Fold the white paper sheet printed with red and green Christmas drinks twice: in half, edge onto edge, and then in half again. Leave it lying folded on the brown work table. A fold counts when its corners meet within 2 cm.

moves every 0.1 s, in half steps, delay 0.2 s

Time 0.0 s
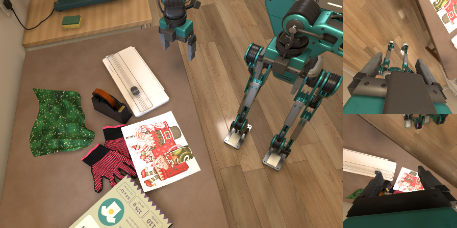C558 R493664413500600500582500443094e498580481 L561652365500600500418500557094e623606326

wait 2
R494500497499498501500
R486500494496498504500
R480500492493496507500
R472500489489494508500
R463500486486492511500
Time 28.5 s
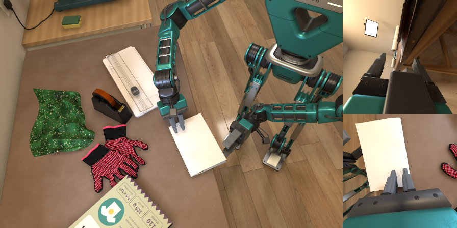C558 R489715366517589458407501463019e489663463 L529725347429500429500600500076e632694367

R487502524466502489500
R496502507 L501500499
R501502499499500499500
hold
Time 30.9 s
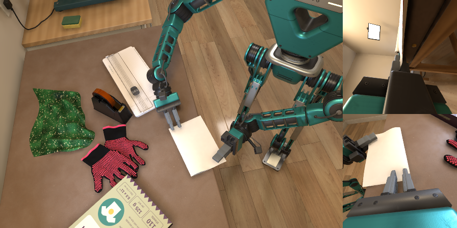C558 R486724372529563428407500463019e496669477 L520725337430493429507598483006e621690368

L496484510446500480500
L494484511446500480500
L494484511448500479500
L493486513448500479500
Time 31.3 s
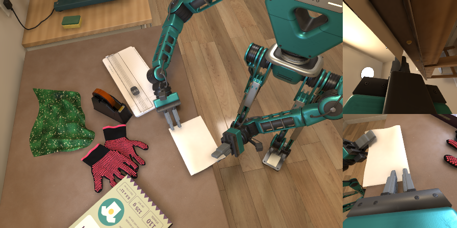C558 R486724372529563428407500463019e496669478 L519721339427476436522580445006e617689369

L493488516446502480500
L493488518446502480500
L493488518446500477500
L492486520448500479500e501490473
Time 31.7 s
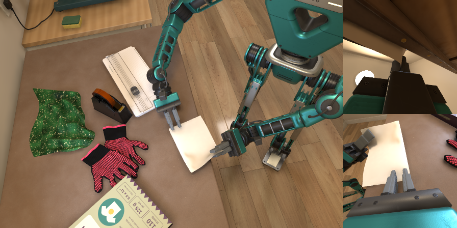C558 R486724372528563428407500463019e496669478 L518718342422464449532547418006e615688368

L490486521446500480500
L489480523446500480500
L490478524448500479500
L487476530445500479500
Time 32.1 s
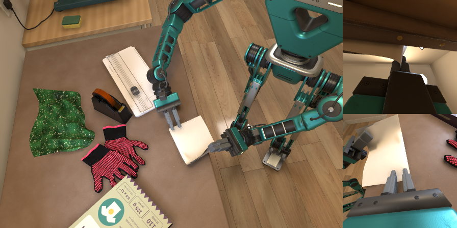C558 R486724372529563428407500463019e496669478 L516715347416459465537504407006e615686363

L486474534445500479500
L486474537446502480500
L484476538446502480500
L483478542445500479500
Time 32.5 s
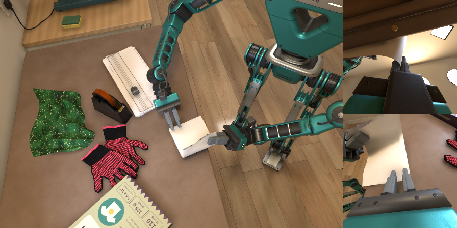C558 R486724372528563428407500463019e496669478 L513709353409463481534461415006e619682355

L480482548446500477500
L479488549448500479500
L479494552446500480500
L479500552445500479500e492492494
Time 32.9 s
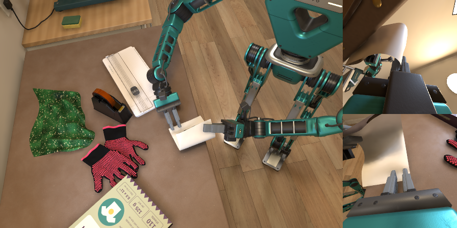C558 R486724372528563428407500463019e496669478 L510704363404474495524425439006e622679348

L479506552445502479500e489494500
L483520545445502479500e490502507
L487532533446500480500
L492538517443500489500
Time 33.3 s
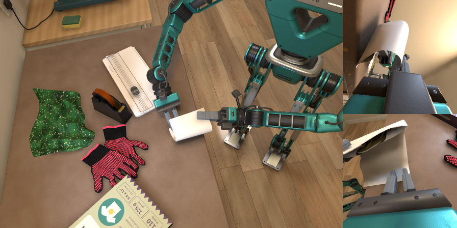C558 R486724372528563428407500463019e496669478 L505704374401489503510404475006e620677347

L497542506442500499500
L500546500442500501500
L500546500448500501500
L499540499467500501500
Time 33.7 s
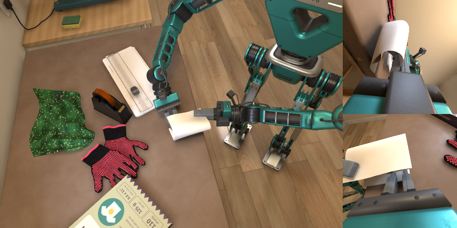C558 R486724372528563428407500463019e496669478 L503712379400499505501402518006e618678350

L500534500
L500522500
hold
hold
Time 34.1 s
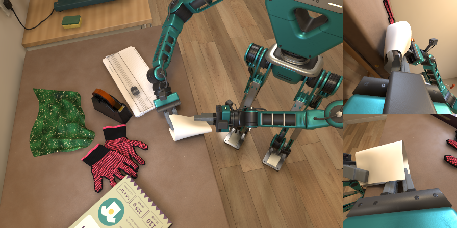C558 R486724372528563428407500463019e496669478 L503721379400499504502409542006e615680354

hold
R499500507
R496492516
R486476537
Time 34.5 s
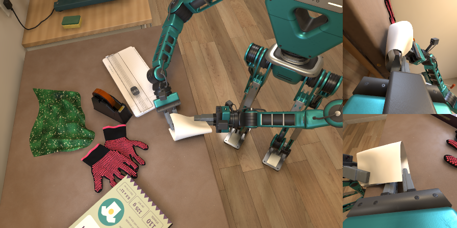C558 R486724372528563428407500463019e496669478 L503721379400499504503409542006e615680354

R477466554503500500540
R483468542514498506540
R493476518527498510540
R497478508531500511539
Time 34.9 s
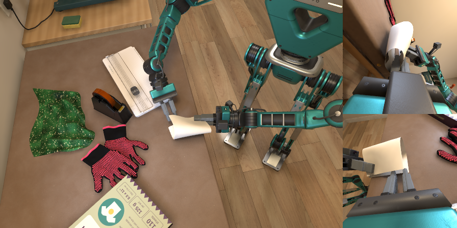C558 R483718381528566430407500463019e494663484 L503721379400499505502409542006e615680354

R500478506533500513500
R517476489540500514500
R535472470545500514500
R542468463548500517500
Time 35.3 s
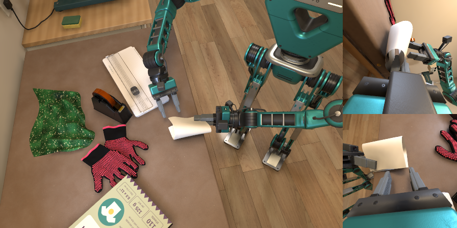C558 R483713382521583449407500463055e489656482 L503721379400500505502409542006e615680354

R542472458548500520500
R542494426548500520500
R542520401547500518500
R534546421531500511500
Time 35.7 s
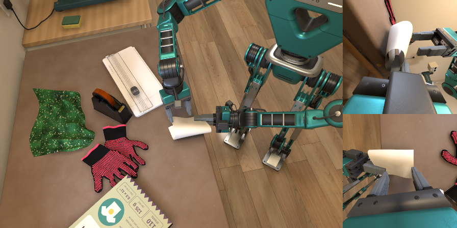C558 R492707373507598482407500463062e487658461 L503721379400500505502409542006e615680354

R520568455
R510574476
R508566480
R506552486
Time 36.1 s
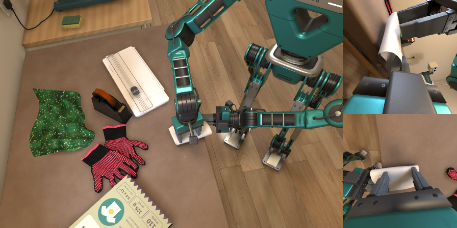C558 R498718358500600501407500464062e494661432 L503721379400500505502409542006e615680354

R501538496
R500522500
hold
hold
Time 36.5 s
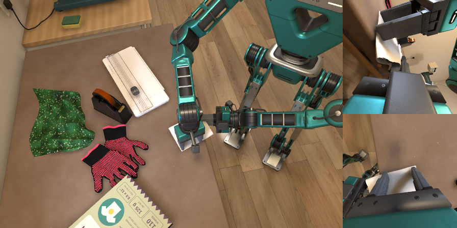C558 R499726356501600501407501463062e498664429 L503721379400500504502409541006e615680354

L500500503497500500513
L500496506
L500492508
L503490508
L521496499
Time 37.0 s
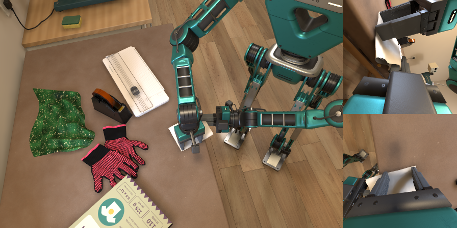C558 R499726356501600501407501463062e498665429 L503720380400500504502409542012e615680354

R496514501 L542498497
R480514497 L559498497
R460514494 L564500496e551498469
R449512497 L540500497
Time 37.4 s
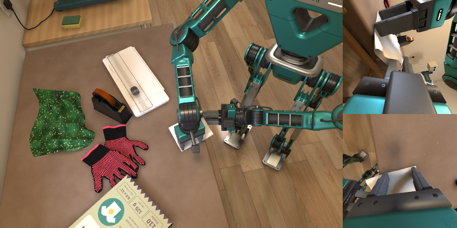C558 R499726356501600500407501463062e498665429 L510719380400500504502409542019e620681352

R448512499
R446512497 L499500499
R452510497
R467510501
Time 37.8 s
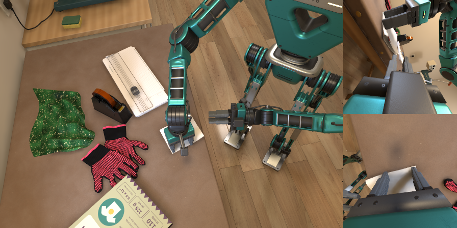C558 R489726354501600500407501463062e498663427 L517719380400500504502409542019e627681347

R486504503
R496478501
R503452500501500501490
R533454507500492500500
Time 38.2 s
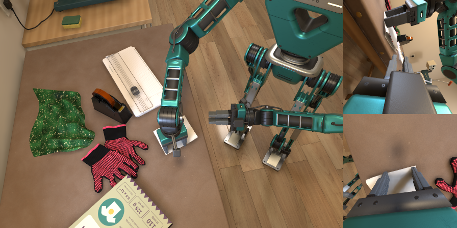C558 R484725353501600500407501463062e498661425 L517719380400500504502409542019e627681347

R558474516500486500500e494512525
R541494516500490500500
R514498506
hold
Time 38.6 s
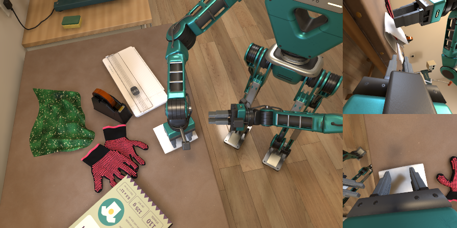C558 R492717355500600500410500457052e495660428 L517719380400500504502409542019e627681347

hold
hold
hold
hold
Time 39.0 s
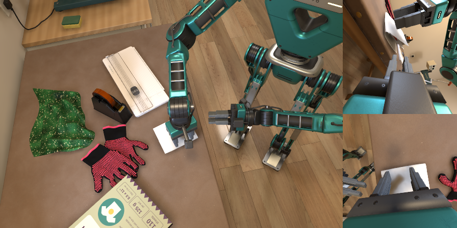C558 R492717355500600500410500457052e495661429 L517719380400500504502409542019e627680347

hold
hold
hold
R499530501500502500500
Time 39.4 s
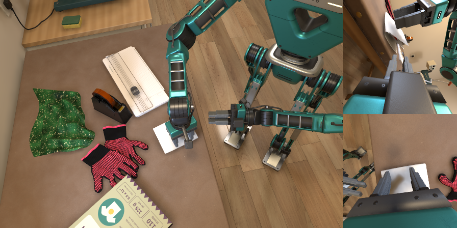C558 R492717355500600500410500457052e495661429 L517719380400500504502409542019e627680347

R499556501500506500500
R500556503
R500538500
R500520500
